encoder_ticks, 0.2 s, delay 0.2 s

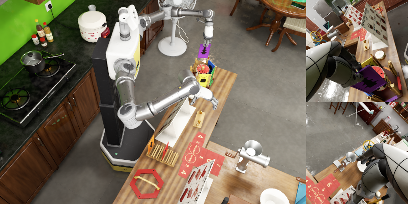R joints 70 96 -41 101 -88 79 -153, 558 -399 643, 0 0 -100, 100 0 0, 104, tips 9 -10 133, 25 112 135, 6 113 135, -11 113 131. L joints 34 66 -20 87 108 -85 -64, 601 428 345, 1 -6 -100, -13 99 -6, 0, tips 17 -43 134, 26 -59 136, 7 -59 135, -11 -47 60. Torso joints 932. Base. Camera 393 -1361 1898, -7 60 -80, 99 13 1
2846,3137,1576,3196,1044,2947,306,104,9,-10,133,25,112,135,6,113,135,-11,113,131,2440,2794,1821,3043,3278,1078,1322,0,17,-43,134,26,-59,136,7,-59,135,-11,-47,60,932,0,0,2048

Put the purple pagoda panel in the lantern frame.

2846,3137,1576,3196,1045,2947,307,104,9,-10,133,25,112,135,7,113,135,-11,113,131,2433,2788,1819,3037,3272,1084,1311,0,14,-59,128,24,-50,132,6,-51,131,-11,-47,60,932,0,0,2048
